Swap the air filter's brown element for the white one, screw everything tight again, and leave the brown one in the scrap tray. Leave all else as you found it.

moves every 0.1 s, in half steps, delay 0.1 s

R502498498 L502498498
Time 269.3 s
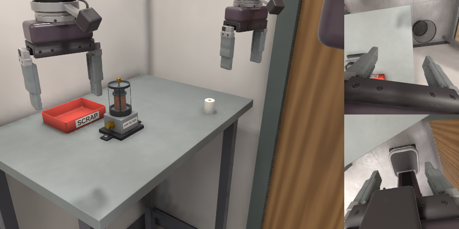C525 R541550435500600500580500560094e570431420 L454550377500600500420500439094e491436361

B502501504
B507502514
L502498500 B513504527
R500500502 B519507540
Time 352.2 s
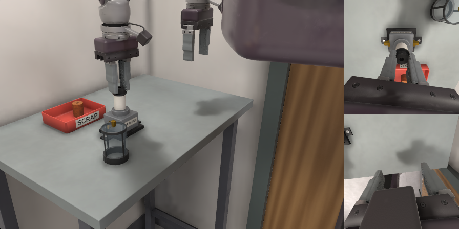C525 R517555473500600500554500584079e525429460 L466568438499600500421500438025e492466391

L501498496500614498500
L501498496500616500500
L501498496500616500500
L501498496498614500500
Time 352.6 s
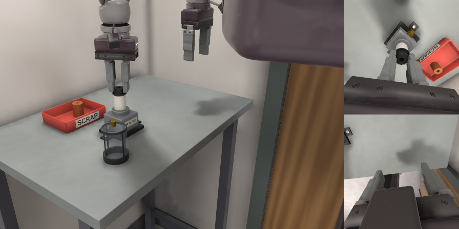C525 R517555473500600500554500584079e525429460 L466568438500600500402499519025e492466390

L501498496498614500500
L501498496500614500500
L501498496500614498500
L501498496498616498500
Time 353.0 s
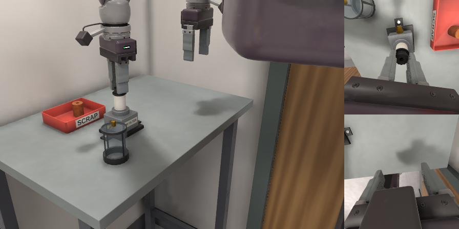C525 R517555473500600500554500584079e525429460 L466568438499600500449499586025e492466391

L501498496500616500500
L501498496500614500500
L501498496500612500500
L501498496500608500500
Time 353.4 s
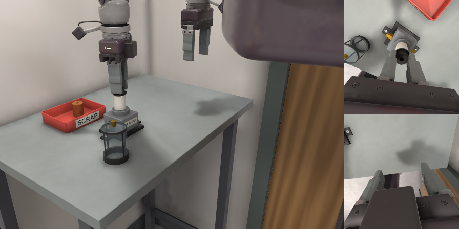C525 R517555473500600500554500584079e525429460 L467568437500600500531500595025e492466390

L501498496500568500500
L501498496500526500500
hold
hold
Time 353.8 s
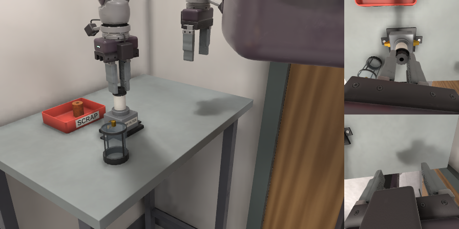C525 R517555473500600500554500584079e525429460 L466568437500600500574500567025e492466390

L501498496500500500512
hold
hold
hold
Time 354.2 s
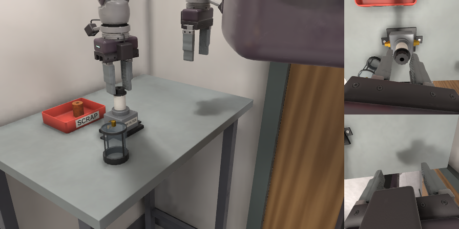C525 R517555473500600500554500584079e525429460 L466568437500600500574500567037e492466390

L502498498500492500500
L502498498500452500500
L502498498500410500500
L501498496500390502500
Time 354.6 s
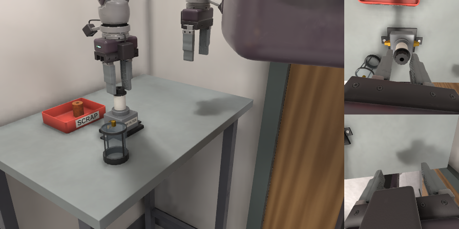C525 R517555473500600500554500584079e525429460 L466568437500600500564500577037e492466390

L501498496500384502500
L503498497500386500500
L502498498500388500500
L500498498500386500500
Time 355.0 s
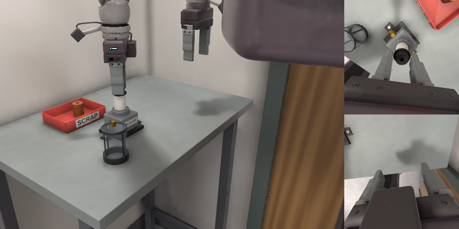C525 R517555473500600500554500584079e525429460 L467568437500600500486500599037e492466390

L500498498500384502500
L501498496500386502500
L503498497500386500500
L503498497500386500500
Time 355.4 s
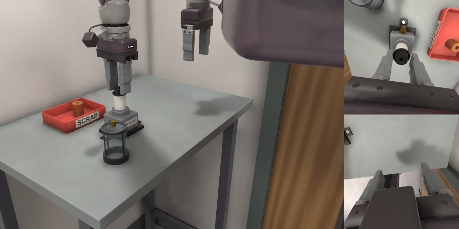C525 R517555473500600500554500584079e525429460 L466568437500600500416500555037e492466391

L500498498500386500500
L500498498500386500500
L501498496500386500500
L503498497500386502500
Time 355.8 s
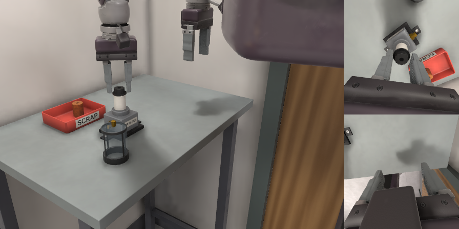C525 R517555473500600500554500584079e525429460 L466568437500600500404500473037e492466391

L503498497500388502500
L502498498502384500500
L500498498502384500500
L501498496500386500500
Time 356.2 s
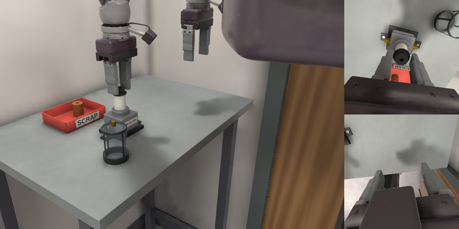C525 R517555473500600500554500584079e525429460 L467568437500600500457500410037e492466391

L501498496500386500500
L500498498500386500500
L502498498500394502500
L503498497500434502500
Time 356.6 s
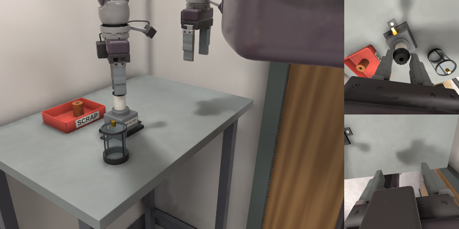C525 R517555473500600500554500584079e525429460 L466568437500600500540500408037e492466390

L503498497502474500500
hold
L500496498
L500496498500502500463
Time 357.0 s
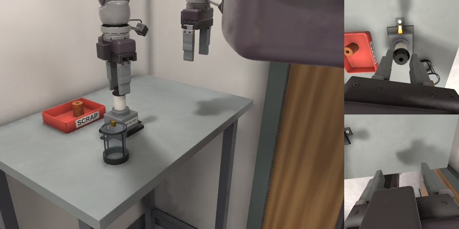C525 R517555473500600500554500584079e525429460 L467568437500600500565500424037e492466390

hold
hold
hold
L503498497500508500500
